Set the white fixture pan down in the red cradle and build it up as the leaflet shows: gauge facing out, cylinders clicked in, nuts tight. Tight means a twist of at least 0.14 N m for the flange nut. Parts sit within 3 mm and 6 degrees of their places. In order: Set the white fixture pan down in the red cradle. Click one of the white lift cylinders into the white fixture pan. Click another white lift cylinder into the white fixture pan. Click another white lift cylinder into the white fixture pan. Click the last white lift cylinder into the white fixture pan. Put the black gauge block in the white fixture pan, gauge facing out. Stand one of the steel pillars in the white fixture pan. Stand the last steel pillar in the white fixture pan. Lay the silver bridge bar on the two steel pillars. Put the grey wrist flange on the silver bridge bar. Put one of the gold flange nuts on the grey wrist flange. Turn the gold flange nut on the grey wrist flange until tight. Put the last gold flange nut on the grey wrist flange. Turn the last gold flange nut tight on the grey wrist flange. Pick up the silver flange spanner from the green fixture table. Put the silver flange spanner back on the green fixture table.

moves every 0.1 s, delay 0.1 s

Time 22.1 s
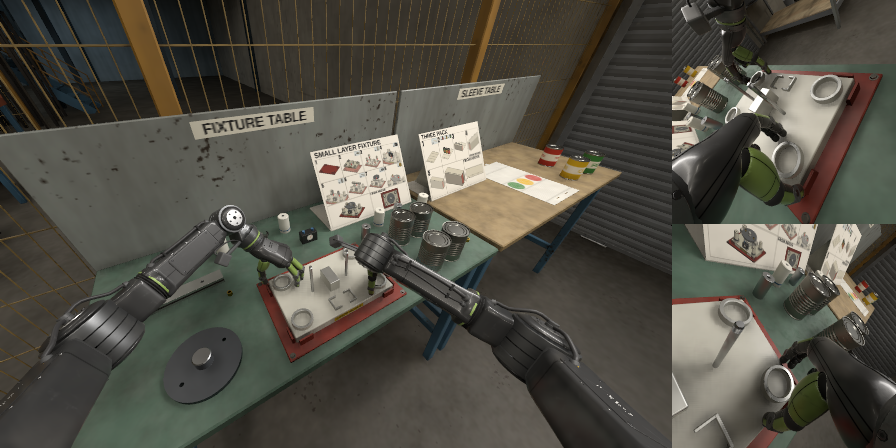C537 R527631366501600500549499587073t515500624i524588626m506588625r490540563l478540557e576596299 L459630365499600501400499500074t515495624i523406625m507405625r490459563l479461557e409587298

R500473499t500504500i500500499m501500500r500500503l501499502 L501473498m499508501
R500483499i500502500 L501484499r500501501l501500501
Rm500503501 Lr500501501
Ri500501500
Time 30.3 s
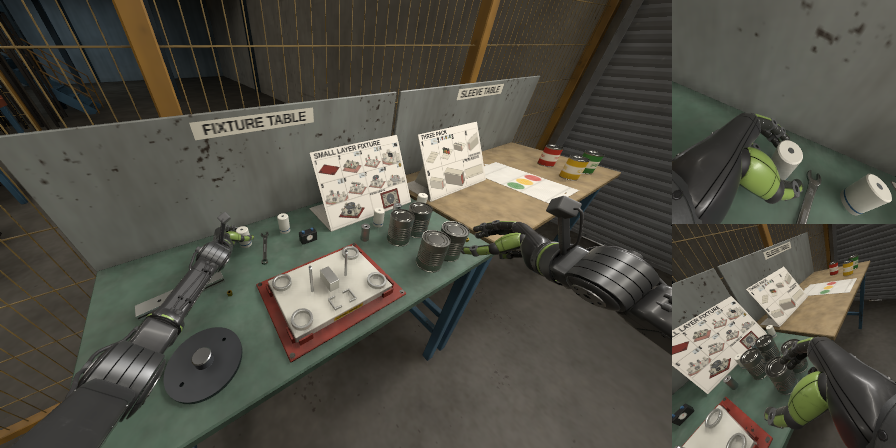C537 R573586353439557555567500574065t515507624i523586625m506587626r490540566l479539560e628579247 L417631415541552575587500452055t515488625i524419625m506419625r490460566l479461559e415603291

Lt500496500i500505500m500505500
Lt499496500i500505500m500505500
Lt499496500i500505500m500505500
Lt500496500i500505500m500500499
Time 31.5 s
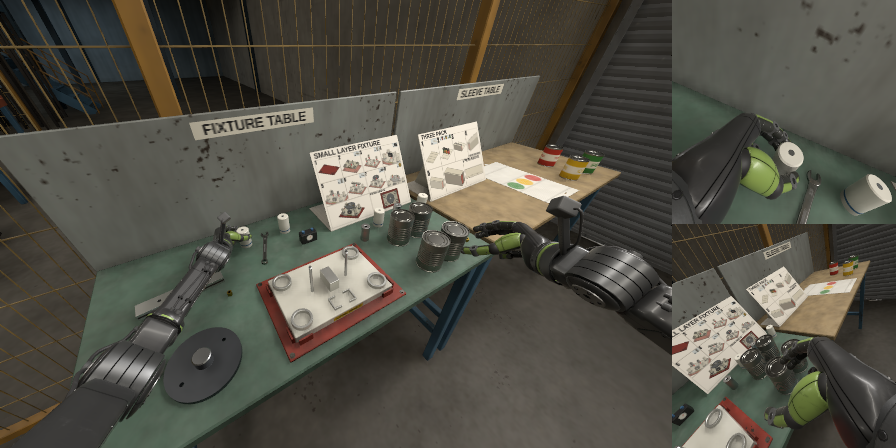C537 R573586353439557555567500574065t515507624i523586625m506587626r490540566l479539560e628579247 L417631415541552575587500452034t515478624i524430625m506428625r490460564l479461558e415603291

Lr500500497l501499498
L499497499t502482496l500500498
L499491499r500500497l500500498
L499484499e493495501
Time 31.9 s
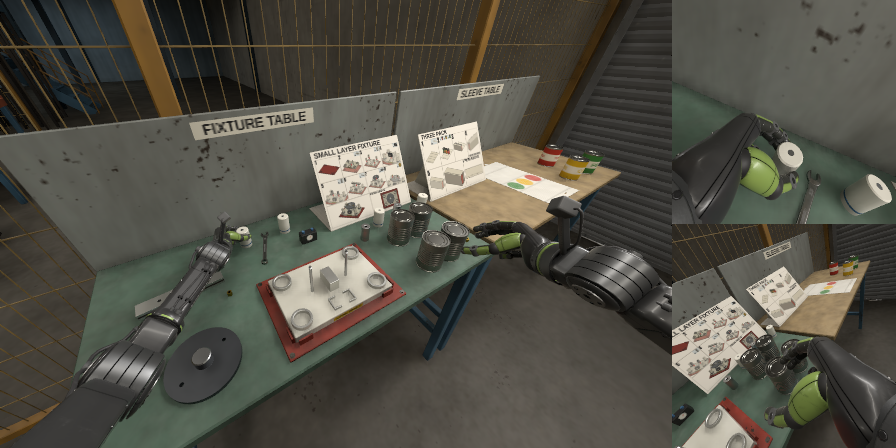C537 R573586353439557555567500574065t515507624i523586625m506587626r490540566l479539560e628579247 L417631415541552575588500452034t515477624i524430625m506428625r490460560l479460555e415603291

L499477499r500499497l500499498e491493501
L499473499e492493501
L500475499e494494502
L500480499r499499499l500499499e496495502
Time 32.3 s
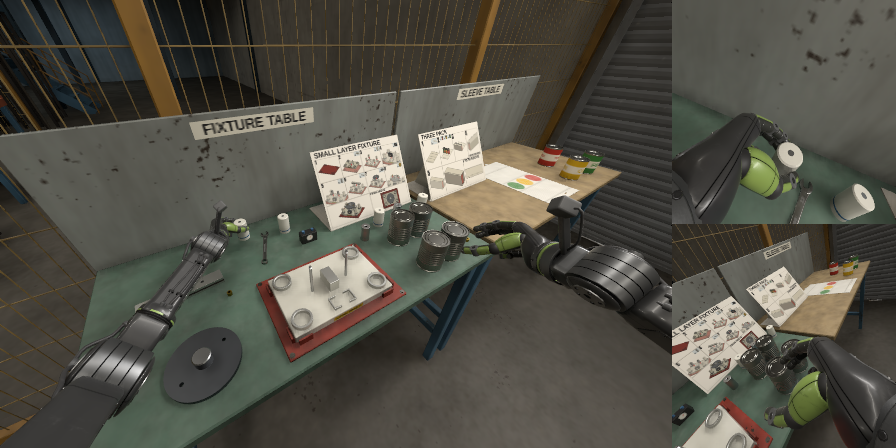C537 R573585353439557555567500574065t515507624i523586625m506587626r490540566l479539560e628579247 L416621415541552575588500452034t515477624i524430625m506428625r490459557l479460552e412601291

L500487499e498496502
hold
Lm499507498r500499499l500499499
hold
hold
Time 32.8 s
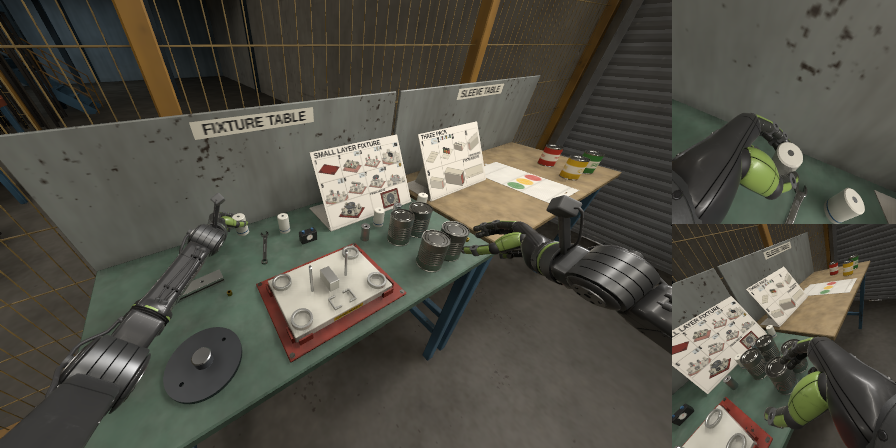C537 R573585353439557555567500574065t515507624i523586625m506587626r490540566l479539560e628579247 L417617416541552575587500451034t515477624i523430625m506428625r490458556l478458551e410600291

hold
L498499499
hold
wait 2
L508498487500502500500
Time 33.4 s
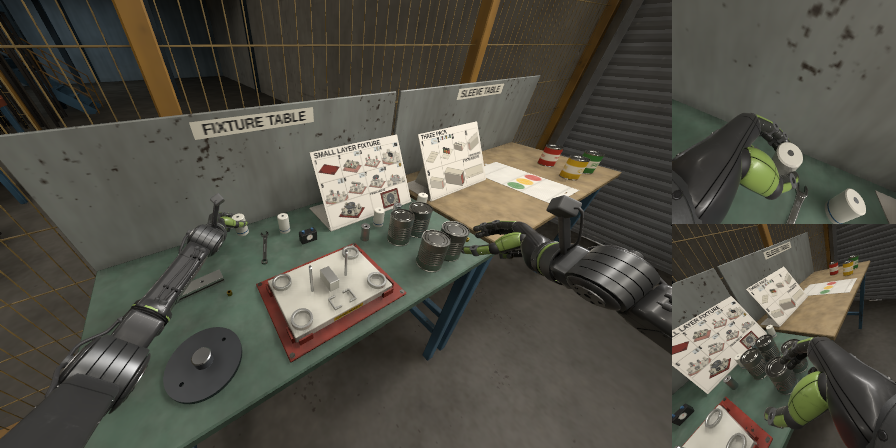C537 R573585353439557555567500574065t515507624i523586625m506587626r490540566l479539560e628579247 L416617416541552575587500451034t515477624i523430625m506428625r490458556l478458551e410600291

L517498475500505500500
L525498465500508500500
L530497459500510500500e480512472
L532498456499510500500e480510472
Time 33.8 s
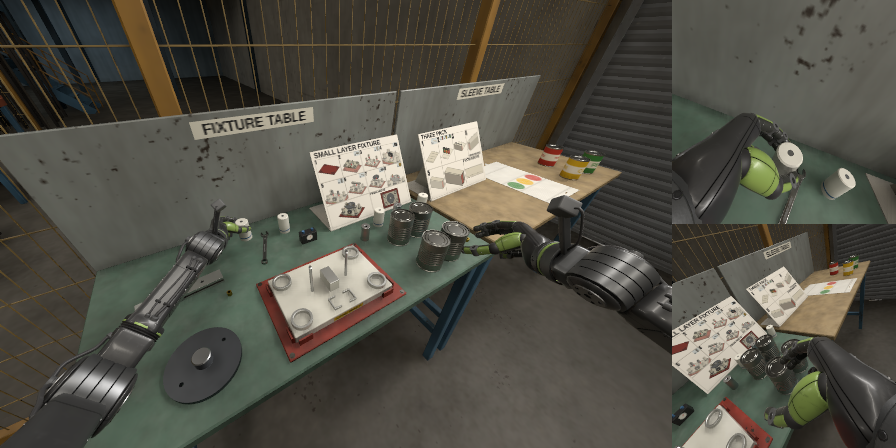C537 R573585353439557555567500574065t515507624i523586625m506587626r490540566l479539560e628579246 L423617406546552572584501446033t515477624i523430625m506428625r490458556l478458551e406604284

L533499455499511500500e483508473
L533499456499511500500e485507475
L533498456500511500500e486505477
L533498455499511500500e487504478
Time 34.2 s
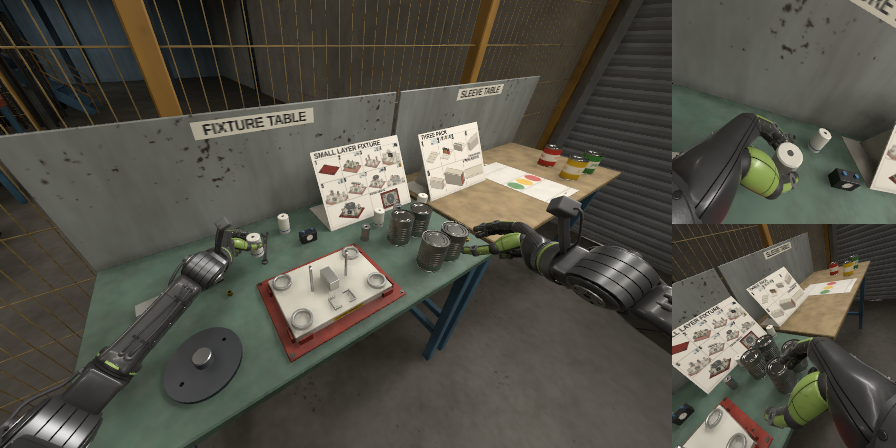C536 R573586353439557555567500574065t515507624i523586625m506587626r490540566l479539560e628579247 L438616388556553564575501434033t515477624i523430625m506428625r490458556l478458551e398609272

L533497455499511500500e489502480
L533498456499511500500e491501482
L533498456500511500500e492502483
L533498456500511500500e494502485
